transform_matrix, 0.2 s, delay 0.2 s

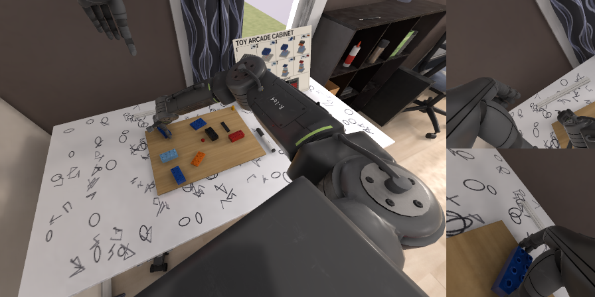R 659 -87 734, 0 0 -100, 99 17 0, 81, tips 12 -8 104, 20 86 105, 5 87 105, -9 34 56, -18 33 51. L 562 -82 1120, 0 0 -100, -100 0 0, 81, tips 13 10 103, 18 -89 104, 3 -90 105, -11 -90 102, -24 -88 86. Base. Head -33 55. Camera 115 -41 1278, 48 -32 -82, -55 -84 0
right matrix: -0.166 0.986 -0.003 0.659 0.986 0.166 0.002 -0.087 0.002 -0.003 -1.000 0.734; gripper: 0.081; thumb: 0.012 -0.008 0.104; index: 0.020 0.086 0.105; middle: 0.005 0.087 0.105; ring: -0.009 0.034 0.056; little: -0.018 0.033 0.051
left matrix: 0.001 -1.000 -0.003 0.562 -1.000 -0.001 0.002 -0.082 -0.002 0.003 -1.000 1.120; gripper: 0.081; thumb: 0.013 0.010 0.103; index: 0.018 -0.089 0.104; middle: 0.003 -0.090 0.105; ring: -0.011 -0.090 0.102; little: -0.024 -0.088 0.086
base: 0.000 0.000 0.000
head: -0.580 0.953

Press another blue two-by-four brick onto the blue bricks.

right matrix: -0.165 0.986 -0.003 0.659 0.986 0.165 0.002 -0.087 0.002 -0.003 -1.000 0.734; gripper: 0.069; thumb: 0.012 -0.001 0.105; index: 0.020 0.081 0.106; middle: 0.005 0.080 0.105
left matrix: 0.001 -1.000 -0.003 0.562 -1.000 -0.001 0.003 -0.082 -0.003 0.003 -1.000 1.120
